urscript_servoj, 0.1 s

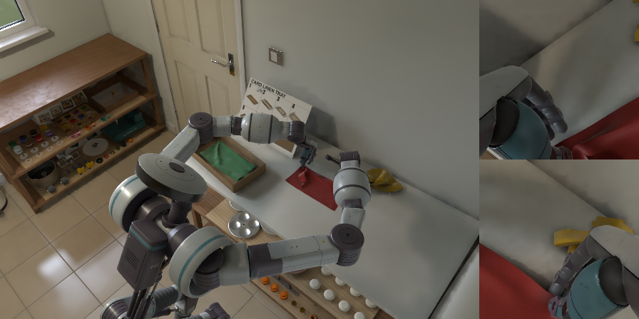R joints 122 39 -90 76 75 -70 37, 915 -231 829, -26 -1 -97, 96 3 -26, 0, tips 23 51 151, 30 70 153, 6 70 153. L joints 125 22 -94 74 70 -72 58, 918 10 841, -21 -1 -98, -98 -3 21, 20, tips 21 -38 153, 30 -78 155, 6 -79 154. Torso joints 308. Base. Camera -259 -816 2293, 47 53 -71, 71 -70 -6
servoj([2.1301, 0.6882, -1.5776, 1.3245, 1.3157, -1.2143, 0.6484]) # right
rq_move(255) # right
set_thumb([0.023, 0.051, 0.151]) # right
set_index([0.030, 0.070, 0.153]) # right
set_middle([0.006, 0.070, 0.153]) # right
servoj([2.1830, 0.3794, -1.6481, 1.2936, 1.2237, -1.2529, 1.0176]) # left
rq_move(212) # left
set_thumb([0.021, -0.038, 0.153]) # left
set_index([0.030, -0.078, 0.155]) # left
set_middle([0.006, -0.079, 0.154]) # left
set_torso([0.308])
set_base([0.000, 0.000, 0.0000])

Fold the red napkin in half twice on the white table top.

servoj([2.1344, 0.6897, -1.5767, 1.3283, 1.3161, -1.2184, 0.6498]) # right
rq_move(254) # right
set_thumb([0.023, 0.060, 0.148]) # right
set_index([0.030, 0.062, 0.150]) # right
set_middle([0.007, 0.067, 0.152]) # right
servoj([2.2139, 0.4006, -1.6562, 1.3399, 1.2213, -1.2532, 1.0452]) # left
rq_move(201) # left
set_thumb([0.022, -0.034, 0.153]) # left
set_index([0.030, -0.082, 0.155]) # left
set_middle([0.006, -0.083, 0.154]) # left
set_torso([0.306])
set_base([0.000, 0.000, 0.0002])
